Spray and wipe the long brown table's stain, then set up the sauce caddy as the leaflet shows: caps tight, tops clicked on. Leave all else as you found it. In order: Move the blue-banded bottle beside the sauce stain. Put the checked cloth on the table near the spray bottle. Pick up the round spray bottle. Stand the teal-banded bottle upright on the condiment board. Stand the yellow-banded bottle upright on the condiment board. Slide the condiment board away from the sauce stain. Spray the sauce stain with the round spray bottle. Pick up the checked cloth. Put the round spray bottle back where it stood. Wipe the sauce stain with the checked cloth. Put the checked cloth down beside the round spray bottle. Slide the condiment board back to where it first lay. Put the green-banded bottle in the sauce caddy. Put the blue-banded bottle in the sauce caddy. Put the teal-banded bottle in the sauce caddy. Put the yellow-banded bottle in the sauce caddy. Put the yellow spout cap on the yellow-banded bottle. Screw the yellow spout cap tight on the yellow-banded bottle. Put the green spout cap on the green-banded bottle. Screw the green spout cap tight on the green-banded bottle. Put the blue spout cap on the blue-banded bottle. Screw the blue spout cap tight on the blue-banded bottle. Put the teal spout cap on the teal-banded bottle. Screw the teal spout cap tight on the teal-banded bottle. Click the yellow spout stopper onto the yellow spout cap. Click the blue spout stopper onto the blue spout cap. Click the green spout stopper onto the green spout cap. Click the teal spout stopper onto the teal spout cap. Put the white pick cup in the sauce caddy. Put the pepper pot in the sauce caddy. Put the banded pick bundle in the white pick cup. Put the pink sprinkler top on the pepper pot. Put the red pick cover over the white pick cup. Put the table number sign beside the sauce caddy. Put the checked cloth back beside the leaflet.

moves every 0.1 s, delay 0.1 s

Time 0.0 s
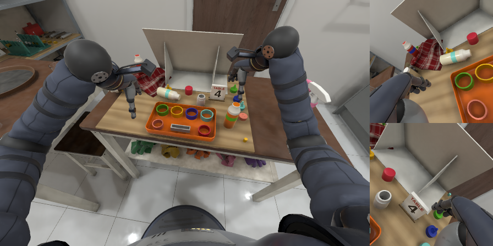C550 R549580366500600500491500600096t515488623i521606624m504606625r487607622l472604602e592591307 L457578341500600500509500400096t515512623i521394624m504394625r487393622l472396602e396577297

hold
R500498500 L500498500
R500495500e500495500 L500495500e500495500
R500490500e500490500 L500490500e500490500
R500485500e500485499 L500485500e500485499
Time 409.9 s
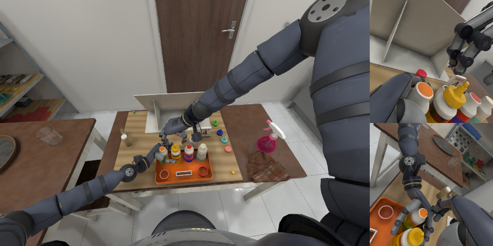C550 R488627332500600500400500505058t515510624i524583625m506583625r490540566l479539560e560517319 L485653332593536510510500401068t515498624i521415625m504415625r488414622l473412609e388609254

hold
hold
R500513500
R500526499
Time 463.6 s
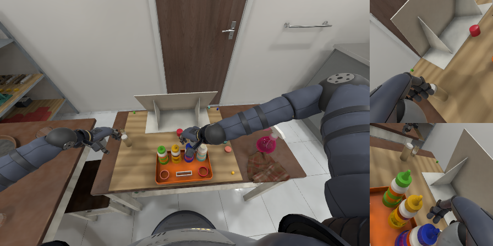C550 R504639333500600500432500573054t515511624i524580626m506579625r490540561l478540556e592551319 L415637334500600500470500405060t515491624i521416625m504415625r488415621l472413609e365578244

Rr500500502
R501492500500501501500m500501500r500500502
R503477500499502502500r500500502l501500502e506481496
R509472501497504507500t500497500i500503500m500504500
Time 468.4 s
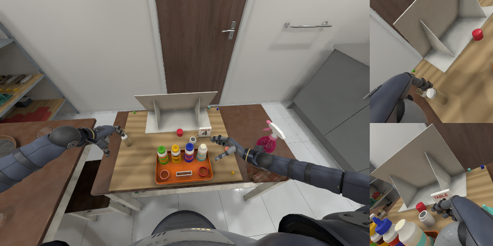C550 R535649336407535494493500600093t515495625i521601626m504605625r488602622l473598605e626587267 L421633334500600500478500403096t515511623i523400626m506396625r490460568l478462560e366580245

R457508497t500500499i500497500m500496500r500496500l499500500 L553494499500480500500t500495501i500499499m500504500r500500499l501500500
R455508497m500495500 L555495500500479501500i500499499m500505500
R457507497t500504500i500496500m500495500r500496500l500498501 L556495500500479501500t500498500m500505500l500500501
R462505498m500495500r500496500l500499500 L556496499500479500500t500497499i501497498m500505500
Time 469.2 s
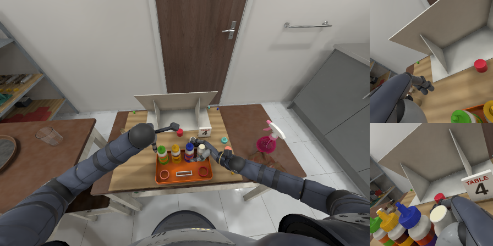C550 R507653334407535494493500600076t515502625i521592626m504593625r488593622l472597606e612607267 L467628334501600500537500407077t515500625i524407626m506407625r490460567l479461560e405610277

Rt500504500i500496500m500495500r500496500l501495502 L530497500499488500500t500496500m500504500e508438560
Rt500504500i500496500m500495500r500495500l500495501 L523499500499488500500t500495501i500509501r500500499l500500499e514441550
R499500500t500504500i500496500m500495500r500495500l500495501 L532498500499486500500t500497500i500503500m500504500l501500500e533445545
R500500501t500504500i500496500m500495500r500495500l500496500 L545496499499483500500t500497500i500507499m500504500e553447541
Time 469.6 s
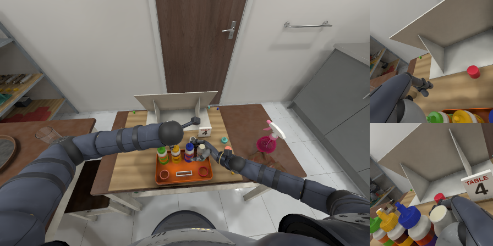C550 R508653333407535494493500600066t515506625i521587626m505587625r488588622l473588609e612607266 L481627334500600501554500416071t515494625i524404627m506411625r490460566l478461559e414590300

R501500502t500504500i500496500m499495500r500495500l500496500 L554494500500480500500m500505500e567453532
R501500503t500504500i500496500m499495500r500495500l500495500 L555495500500479500500t500498500i500504498m500504500e571462520
R500500502t500504500i500496500m500495500r500495500l500495500 L540496499500484499500t500497500i500508499e553476509
R499500502t500504500i500495500m500495500r500495500l500496500 L518497499500492499500i500510500
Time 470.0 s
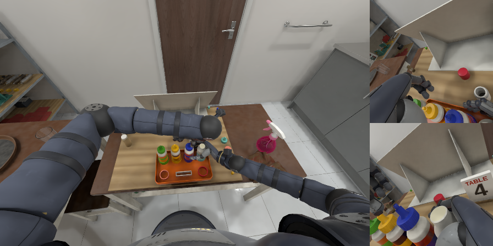C550 R507653334407535494493500600055t515511625i521582626m504581626r488582622l473582609e611607267 L502625334499600501576501435063t515491625i524409625m506417625r490460566l479461560e439571314

Rt500504500i500495500m500495500r500495500l500496500 L502499499t500497500i500505500
Rt500499500i500495500m500495500r500495500l500496500 Lt500499500m500502500
Ri500494500m500495500r499495500l500496500 Lt500493499i500502500m500505499r500499498l500500499
Ri500494500m500495500r499495500l500496500 Lt500501500i500501500m500501500r500499500l499500500
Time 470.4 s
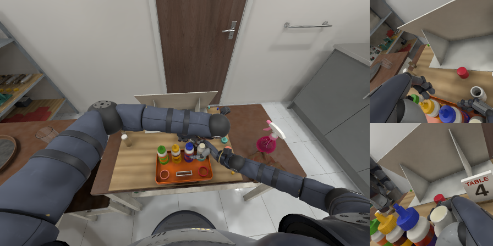C550 R508653335407535494493500600047t515513625i521576626m504574625r488575622l473577609e612607268 L505625333500600501578500438056t515488625i524416625m506419625r490460566l479461559e446569315

Ri500494500m500495500r500495500l500496500 Lt500501500i500502500m500498500l500500501
Ri500494500m500495500r500494500l500496500 Lr500500501l500500501
Ri500494500m500495500r500494500l500495500
Ri500499500m500494500r500494500l500495500
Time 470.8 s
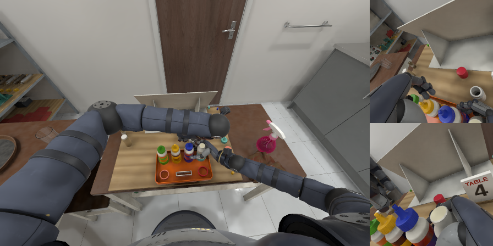C550 R508653335407535494493500600042t515511625i521569626m504568626r487568622l472572609e611607268 L505625333500600501578500438055t515488625i523418625m506418625r490459566l478461560e445569315

Rm500494500r500494500l500495500
Rt500505500i500497500m500499500r500494500l500494500
Rt501517498i500491498m500497498l500494500
Rt502527495i499486496m500494497
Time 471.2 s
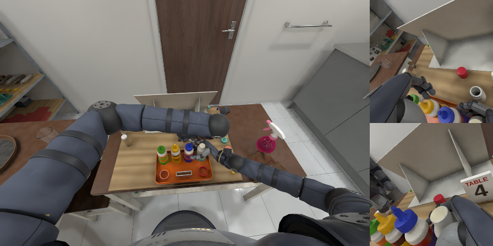C550 R507653335407535494493500600039t515512625i521567626m504565626r487561622l472565609e611607268 L504625333500600501578500438055t515488625i523418625m506418625r490460566l478461560e445569315

Rt502531493i499484494m501491496
hold
Rt502531493i500481494m501488496r500497500l500497500
Rt501522496i500485496m500491497
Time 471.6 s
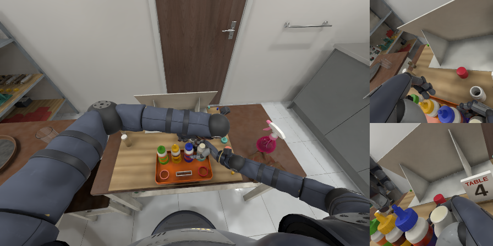C550 R508653335407535494493500600036t515515624i521566625m504565625r487560622l472562609e611607268 L504625333500600501578500438055t515488625i523418625m506418625r490460566l478461560e445569315

Rr501496499l500498500
Rt501525496i499485496m500491497l501498499
R498499500t502528494i499483495
Rt502531493i499482494m500490496r500496498
Rt502533492l500501500
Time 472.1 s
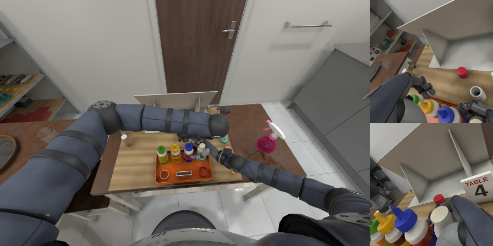C550 R507653335407535494493500600036t515514625i522565626m504564626r488558622l473559609e611607268 L504625333500600501578500438055t515488625i523418625m506418625r490460566l478461560e445569315

hold
R499500499
L499503500
L497515499
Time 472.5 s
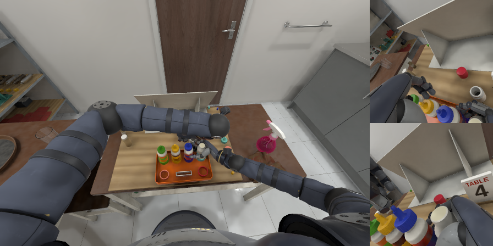C550 R507653335407535494493500600035t515514625i522565626m503564625r487558622l473560609e611607268 L504625333500600501578500438055t515488625i523418625m506418625r490460566l478461560e445569315

L494527499499501500500
L495532499e496524494
L498529499500500500500e499525493
L499517499
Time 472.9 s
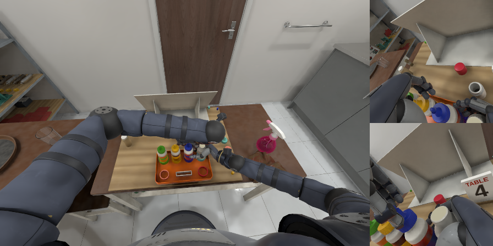C550 R507653335407535494493500600035t515514625i522565626m503564625r487558622l473560609e611607268 L503634333500600500578500437055t515488625i523418625m506418625r490460566l478461560e444575313

hold
hold
Lt500495500i500505500m500505500
hold
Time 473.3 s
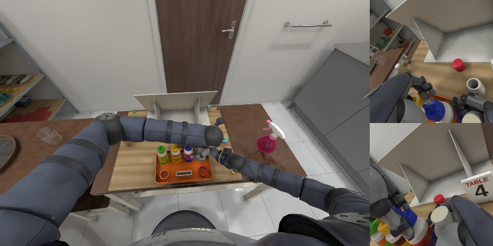C550 R507652335407535494493500600035t515514625i522565626m503564625r487558622l473560609e611607268 L503638333500600500578500437055t515488625i523418625m506418625r490460566l478461560e444578312

Lt500495500i500505500m500505500
Lt500496500i500505500m500505500
Lt500496500i500505500m500505500
Lt500496500i500505500m500505500
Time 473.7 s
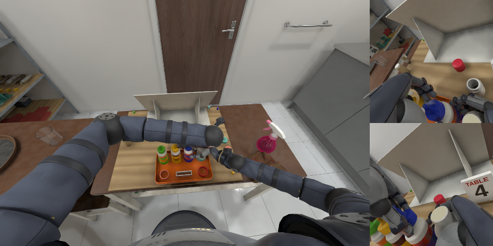C550 R507652335407535494493500600035t515514625i522565626m503564625r487558622l473560609e611607268 L503638333500600500578500437042t516482625i523425626m506425625r490460566l478461560e444578312

Lt499496500i500505500m500505500
Lt499496500i500505500m500505500
Lt499500500i500505500m500505500
Li500505500m500505500
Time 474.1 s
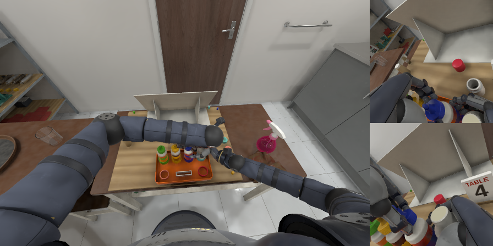C550 R507652335407535494493500600035t515514625i522565626m503564625r487558622l473560609e611607268 L503638333500600500578500437032t515479625i524431626m506432625r490460566l478461560e444578312

Li500501500m500505500
Lt501492498i500503499m500502499
Lt502480496i499508498m500505498r500500497l501500498
Lt503471492i498513496m500510495
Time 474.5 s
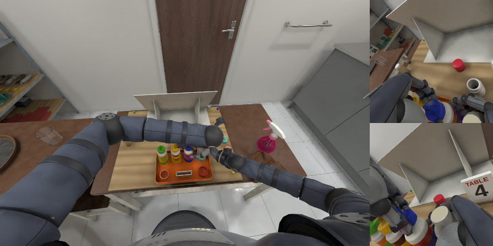C550 R507652335407535494493500600035t515514625i522565626m503564625r487558622l473560609e611607268 L503638333500600500578500437030t515479624i524433626m506434625r490460566l478461560e444578312

L500500500t503470491i498515496m500513495r500500497l501500497
Li498516495m499514494r500500497l501500497
hold
Lr500500497l500500498
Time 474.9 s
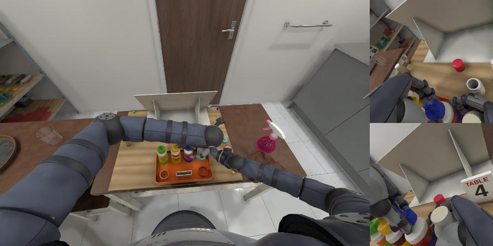C550 R507652335407535494493500600035t515515624i522565626m503564625r487558622l473560609e611607268 L503638333500600500578500437027t515477624i524434626m506434625r490460562l479461557e444578312

Lr500500497l500500498
L499500500
L498500500m500513495r500499497l500499498
Rt502532492i498481493r501497499
hold
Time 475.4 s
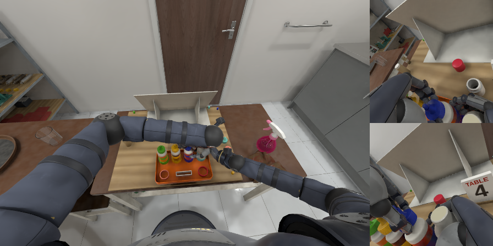C550 R507652335407535494493500600035t515515624i522565626m503564625r487558622l473560609e611607268 L503638333500600500578500437027t515477624i524434626m505435625r490460559l479460553e444578312

Lr500499499l500499498
hold
L500500500
L501500500r499499499l500499500
L502500501500514500500
L501500501500537500500
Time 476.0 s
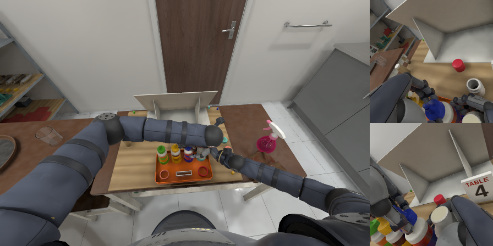C550 R507652335407535494493500600035t515515624i520565626m503564625r488558622l473560609e611607268 L503638333500600500578500437027t515477624i524434626m506435625r490458556l478459551e444578312

L500500501500552499500e464475505
L500500501500556499500
L500500501500556499500e456473499
L501501500500557500500
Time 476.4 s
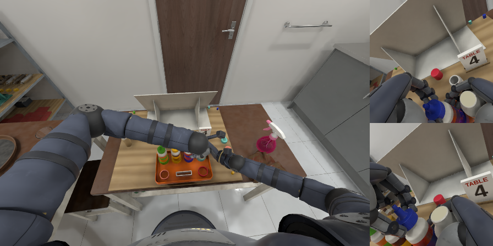C550 R508653335407535494494500600035t515515624i520566626m503564625r488558622l473560609e611607268 L504639334500600500523500403027t515477624i524434626m506435625r489458556l478458551e431570314

L501501500500557500500e461473494
L500501500500557499500e471467495
L500501500499552499500
L500501499499545499500
